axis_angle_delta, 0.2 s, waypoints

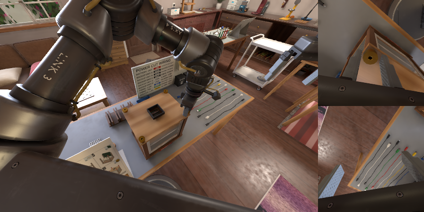R 521 -360 1232, 0 0 -100, 0 100 0, 110. L 461 -54 1040, -1 0 -100, -93 37 1, 35. Base. Head 12 50. Camera 126 16 1454, 63 13 -77, 21 -98 0

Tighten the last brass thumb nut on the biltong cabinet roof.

right position: 0.0 0.0 0.0
left position: -0.1 0.0 0.0; rotation: 0.00 -0.02 1.00 28.5
base: 0.0 0.0 0.0
